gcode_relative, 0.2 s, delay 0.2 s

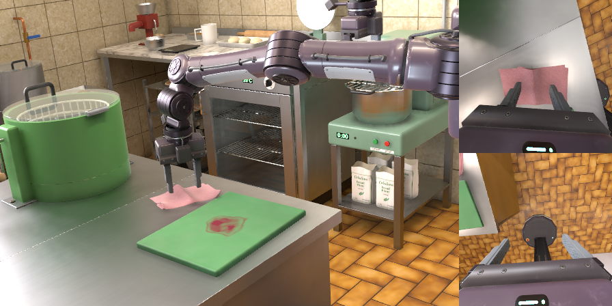R 375 30 1152, 0 0 -100, 0 -100 0, 110. L 661 385 911, 6 -4 -100, -50 -87 0, 58. Camera -353 1247 1443, 66 -67 -33, -73 -68 -9

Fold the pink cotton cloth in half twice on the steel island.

T2 G91 G1 X-0.1 Y-0.1 Z-9.2 A0.0 B-0.3 C-0.1 S58.3
